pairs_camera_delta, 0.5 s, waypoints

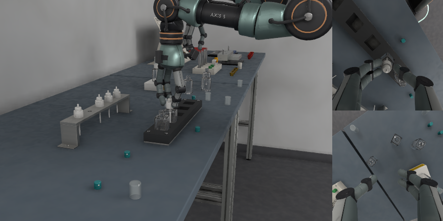R 118 -260 1431, 0 96 28, -70 20 -69, 45, tips 0 -32 145, 12 30 146, -12 30 147. L 12 -26 916, -1 96 28, 48 25 -84, 24, tips 0 21 145, 12 -20 147, -12 -20 147. Base. Camera 1164, 0 -96 -28

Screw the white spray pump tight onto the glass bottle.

R: position x=+0 y=+0 z=+0 grip=+1 thumb thumb_x=+0 thumb_y=+0 thumb_z=+0 index index_x=+0 index_y=-1 index_z=+0 middle middle_x=+0 middle_y=+0 middle_z=+0 | L: position x=+2 y=+0 z=+2 rotation rx=+0.1 ry=-60.8 rz=-18.0 grip=-1 thumb thumb_x=+0 thumb_y=+0 thumb_z=+0 index index_x=+0 index_y=+0 index_z=+0 middle middle_x=+0 middle_y=+0 middle_z=+0 | base forward=+0 left=+0 turn_left=+0.0
